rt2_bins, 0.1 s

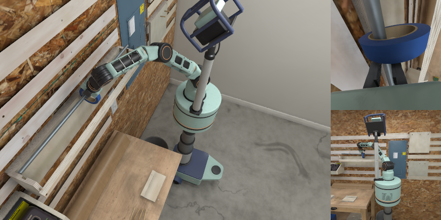R 517 561 724, 58 4 -82, -82 1 -58, 17. Camera -110 1159 1642, 18 -59 -79, -93 -36 5

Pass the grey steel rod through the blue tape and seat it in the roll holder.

0 129 129 124 126 128 128 255
